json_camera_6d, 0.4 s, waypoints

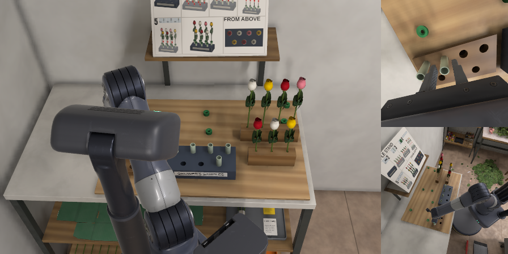R -238 72 1519, 5 70 72, 100 1 -8, 34. Base. Camera 2014, -5 -69 -72
{"arm": {"position": [-0.238, 0.072, 1.519], "rotation": [0.063, -0.718, 0.693, 0.997, 0.010, -0.081], "gripper": 0.034}, "base": [0.000, 0.000, 0.000]}

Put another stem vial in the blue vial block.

{"arm": {"position": [-0.238, 0.073, 1.520], "rotation": [0.063, -0.719, 0.692, 0.997, 0.010, -0.080], "gripper": 0.034}, "base": [0.000, 0.000, 0.000]}
